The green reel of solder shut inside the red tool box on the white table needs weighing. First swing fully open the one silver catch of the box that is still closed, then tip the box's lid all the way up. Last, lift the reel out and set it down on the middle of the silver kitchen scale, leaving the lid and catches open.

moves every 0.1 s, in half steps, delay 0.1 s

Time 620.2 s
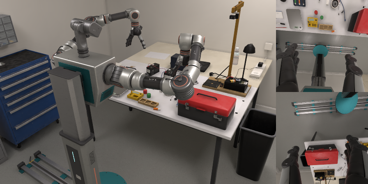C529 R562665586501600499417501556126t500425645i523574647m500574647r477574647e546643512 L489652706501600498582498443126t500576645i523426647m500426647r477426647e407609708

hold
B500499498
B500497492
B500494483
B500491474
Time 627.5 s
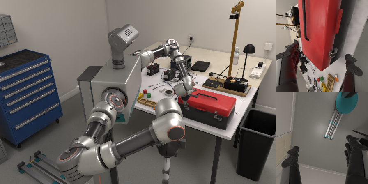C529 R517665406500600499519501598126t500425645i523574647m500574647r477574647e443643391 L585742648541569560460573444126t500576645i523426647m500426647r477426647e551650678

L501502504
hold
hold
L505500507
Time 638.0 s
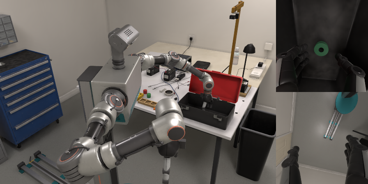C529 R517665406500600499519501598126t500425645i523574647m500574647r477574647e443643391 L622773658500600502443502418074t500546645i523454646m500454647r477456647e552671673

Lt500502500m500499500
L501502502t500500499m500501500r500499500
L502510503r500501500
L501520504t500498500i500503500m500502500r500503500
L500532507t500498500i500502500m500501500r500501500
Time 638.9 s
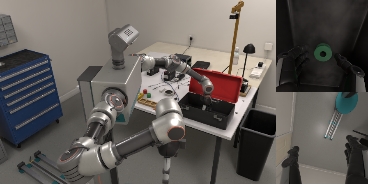C529 R517665406500600499519501598126t500425645i523574647m500574647r477574647e443643391 L622783660500600502443502418068t500543645i523458646m500458647r477458647e554678669

L500514500t500497500i500501500
L500508500t500493500i500504500m500504500r500503500
L500504500t500495500i500505500m500505500r500505500
L500504500t500491500i500510500m500509500r500510500
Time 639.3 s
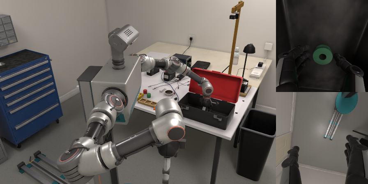C529 R517665406500600499519501598126t500425645i523574647m500574647r477574647e443643391 L622786660500600502443502418060t500538645i523461646m500460647r477461647e554679668

Lt500488500i500512500m500512500r500512500
Lt500488500i500512500m500512500r500512500
Lt500499500i500499500m500500499r500500499
Lt500498499i500499500m500500499r500499500
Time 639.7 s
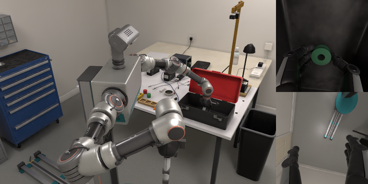C529 R517665406500600499519501598126t500425645i523574647m500574647r477574647e443643391 L622786660500600502443502418044t500530645i523472647m500468647r477472647e554680668

Lt500493497i500500499m500504498r500500499
L500498500t500490497i500504499m500506499r500504499
L499492498m500506499
L499482498t500490498i500506499m500510498r500506499
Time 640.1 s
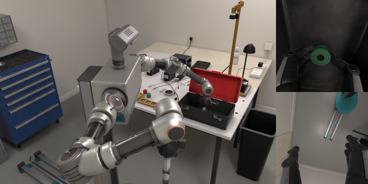C529 R517665406500600499519501598126t500425645i523574647m500574647r477574647e443643391 L622785660500600502443502418041t500527643i523473646m500467646r477473646e554679668

L499462498m500512499e498468516
L497440499498500501500i500504500r500504500e495454525
L497418499t500491498i500503500m500514498r500504500
L497404502i500503500m500515497r500504500
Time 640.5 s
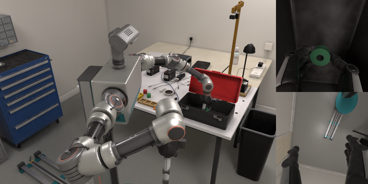C529 R517665406500600499519501598126t500425645i523574647m500574647r477574647e443643391 L621773659500600502443502418040t500526644i523477645m500468647r477476646e552670674

L496398501t500490498
L494398502
L483404514
L469414529
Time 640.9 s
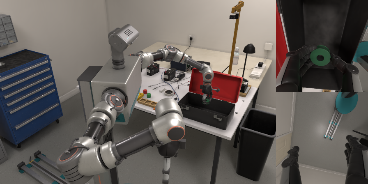C529 R517665406500600499519501598126t500425645i523574647m500574647r477574647e443643391 L619751661501600502443502418040t500526644i523478645m500469647r477477646e546659682

L455430538
L448446540
L456464532
L470478520
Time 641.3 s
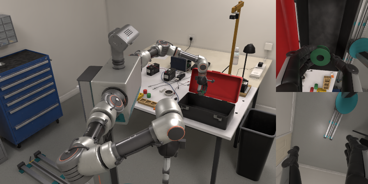C529 R517665406500600499519501598126t500425645i523574647m500574647r477574647e443643391 L609739669501600501443502418040t500526644i523478645m500469647r477477646e533654691

L488490511
hold
hold
hold
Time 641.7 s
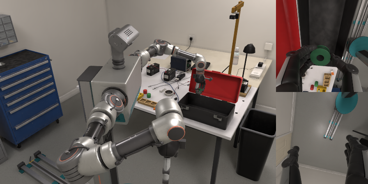C529 R517665406500600499519501598126t500425645i523574647m500574647r477574647e443643391 L608738670500600501443501418040t500526644i523478645m500469647r477477646e531653692

hold
L499498498 B497501500
B493503500
L498498501 B487506500
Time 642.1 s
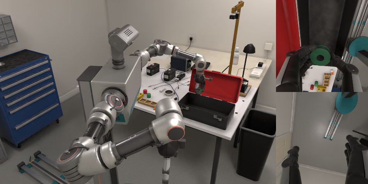C529 R516665406500600499519501598126t500425645i523574647m500574647r477574647e442643392 L607738670500600501443501418040t500526644i523478645m500469647r477477646e530653693

B482508500
B477510499
B472511499
B467513499
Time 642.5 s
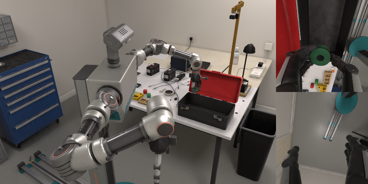C529 R507665413500600499519501598126t500425645i523574647m500574647r477574647e433643398 L598738677500600501443501418040t500526644i523478645m500469647r477477646e522653699

B464516500
B459518500
B455519499
Lr500504499 B451521499
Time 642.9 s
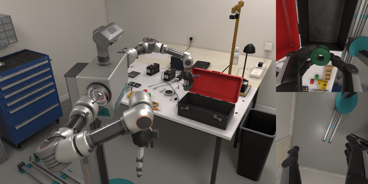C529 R491665424500600499519501598126t500425645i523574647m500574647r477574647e416643410 L582738688500600501443501418040t500526644i523478645m500469647r477477646e506653710

B448522499
B445523499
B442524499
B440526499
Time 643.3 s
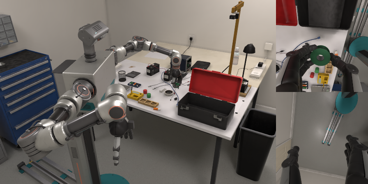C529 R468665438500600499520501598126t500425645i523574647m500574647r477574647e394643425 L561738702500600501443501418040t500526644i523478645m500469647r477477646e484653725

B438527499
B436526498
B434527498
B434528499
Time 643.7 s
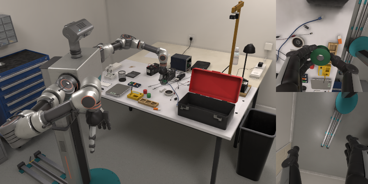C529 R442665456500600499520501598126t500425645i523574647m500574647r477574647e368643442 L536738719500600501442501418040t500526644i523478645m500469647r477477646e460653742

B433528499
B433527499
B434527499
B435527499
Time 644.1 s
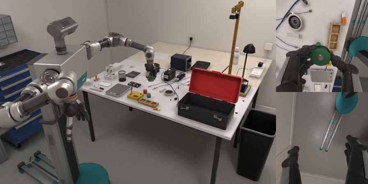C529 R415665475500600499520501598126t500425645i523574647m500574647r477574647e341643461 L510738738500600501442501419040t500526644i523478645m500469647r477477646e434653761

B436526499
B438526499
B440525499
B441523499
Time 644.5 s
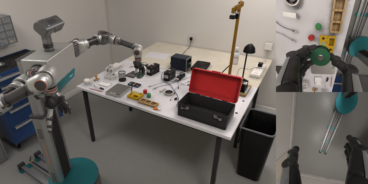C529 R390665492500600499521501598126t500425645i523574647m500574647r477574647e316643478 L485738754500600501442501419040t500526644i523478645m500469647r477477646e409653778

B444523499
Lt500491498i500502499 B448522499
B452519499
B455518499
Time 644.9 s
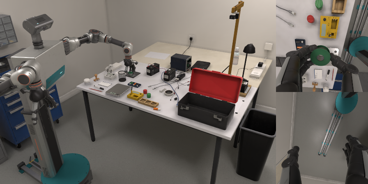C529 R368665506500600499521501598126t500425645i523574647m500574647r477574647e294643493 L464737768500600501441501419040t500526644i523479645m500469647r477477646e389653792

B459517499
B463515499
B468513499
B472511499
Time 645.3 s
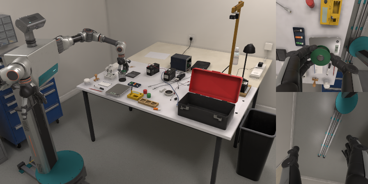C529 R353665516500600499521501598126t500425645i523574647m500574647r477574647e279643503 L450737778500600501441501419040t500526644i523479645m500469647r477477646e375653802

B477509500
B483507500
B488505500
B493503500
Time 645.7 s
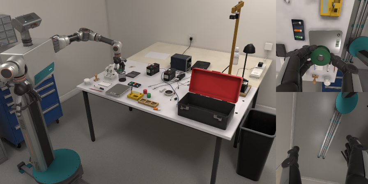C529 R346665521500600499521501598126t500425645i523574647m500574647r477574647e272643508 L443737783500600501441501419040t500526644i523479645m500469647r477477646e367653807

hold
hold
L499512498
L497528499
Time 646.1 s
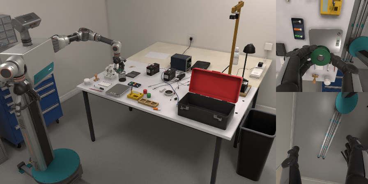C529 R346665521500600499521501598126t500425645i523574647m500574647r477574647e271643509 L442739783500600501441501419040t500526644i523479645m500469647r477477646e367653807

L492550503
L491574504
L488590503
L488596503
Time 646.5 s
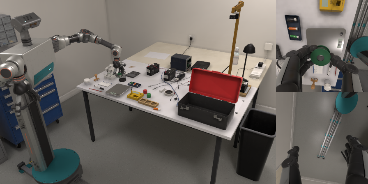C529 R345665522500600499521501598126t500425645i523574647m500574647r477574647e271643509 L440754784500600501441501419040t500526644i523479645m500469647r477477646e369658806

L486592505502500499500
L485584503
L485572503
L489560505
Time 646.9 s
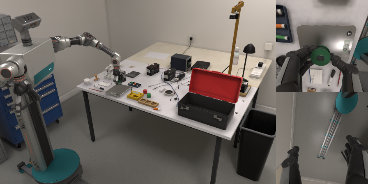C529 R346665522500600499521501598126t500425645i523574647m500574647r477574647e271643509 L437773785500600502441501419040t500526644i523479645m500469647r477477646e373665802

L495546503
L500536500e511512488
L502526499m500513498r500504498
L502516499
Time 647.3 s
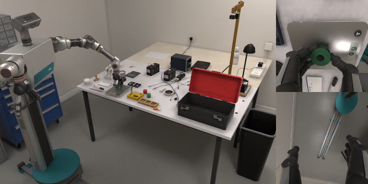C529 R346665522500600499521501598126t500425645i523574647m500574647r477574647e271643509 L437782785500600502441502419040t500526644i523479645m500469647r477478645e375669799

L499510498
hold
L500500500
hold
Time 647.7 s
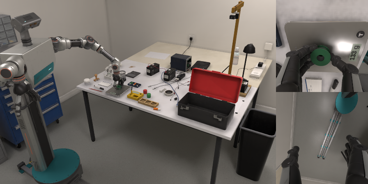C529 R345665522500600499521501598126t500425645i523574647m500574647r477574647e271643509 L437783785500600502441502419039t500526644i523479645m500469647r477478645e376670799

hold
Lt500495499m500506499r500502500
L500498500t500501500i500501500m500501500r500500501
Li500499500m500499500r500499500
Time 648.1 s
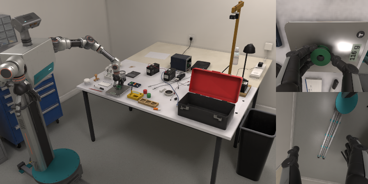C529 R345665522500600499521501598126t500425645i523574647m500574647r477574647e271643509 L437783785500600502441502419041t500527645i523479645m500469647r477477645e376670799

L500496500t500501500i500498500m500499500r500498500
L501496502t500501500i500497500m500498500r500498499
L503494501t500502500i500496500m500497500r500497500
L502494499t500510500i500487501m500492500r500489501
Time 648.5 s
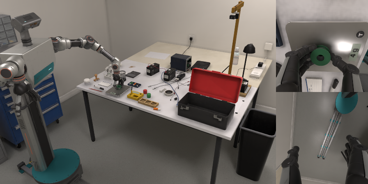C529 R345665522500600499521501598126t500425645i523574647m500574647r477574647e271643509 L437782785500600502441502419045t500529645i523476645m500466647r477475645e376670799

L500492500t500518500i500483501m500486499r500481501
L500484500t500520499i500481501m500485499r500477500
L500472500t500513500m500490500r500485500
L498454501t500506500m500497500r500494500
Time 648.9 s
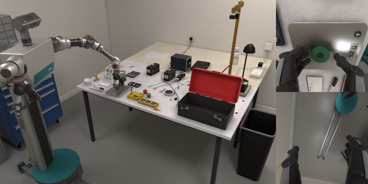C529 R346665522500600499521501598126t500425645i523574647m500574647r477574647e271643509 L438778785500600502441502419077t500546645i523457646m500452647r477454646e374667800

L496440498m500502500
L492426488i500498500
L489416481
L483412475
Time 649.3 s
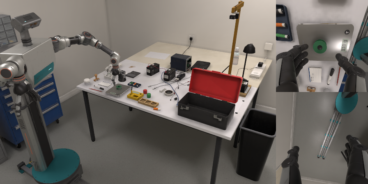C529 R345665522500600499521501598126t500425645i523574647m500574647r477574647e271643509 L436762783501600502441502419077t500548645i523454646m500453647r477453646e369660806

L479412469
L479420466
L480434467
L485452474
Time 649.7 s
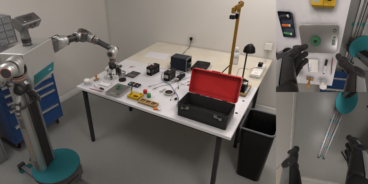C529 R345665522500600499521501598126t500425645i523574647m500574647r477574647e271643509 L431745776501600502441502419077t500548645i523454646m500453647r477453646e362655810

L492470484
L497486492
hold
hold
